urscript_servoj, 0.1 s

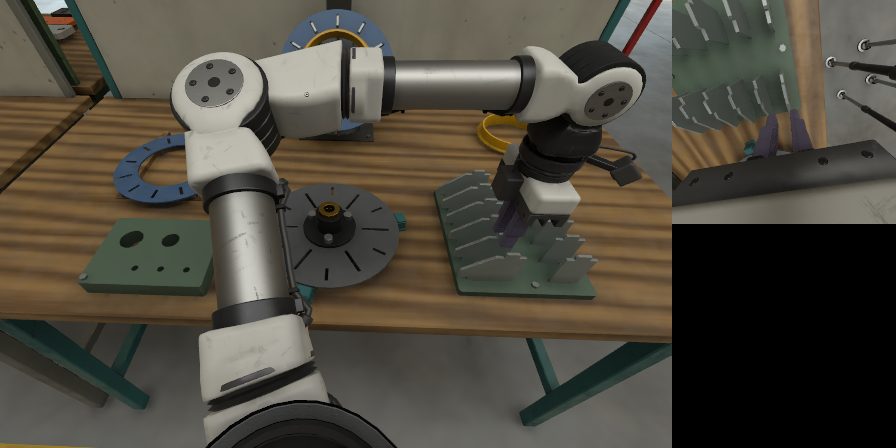R joints -6 112 79 112 66 92 -1, 497 -349 129, 0 1 -100, -96 28 0, 18. Torso joints 551. Base. Camera 247 -21 501, 66 -18 -73, -26 -97 0
servoj([-0.1106, 1.9492, 1.3863, 1.9463, 1.1524, 1.6002, -0.0186])
rq_move(213)
set_torso([0.551])
set_base([0.000, 0.000, 0.0000])

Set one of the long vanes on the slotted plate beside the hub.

servoj([-0.0599, 1.9373, 1.4191, 1.9446, 1.1760, 1.5687, -0.0469])
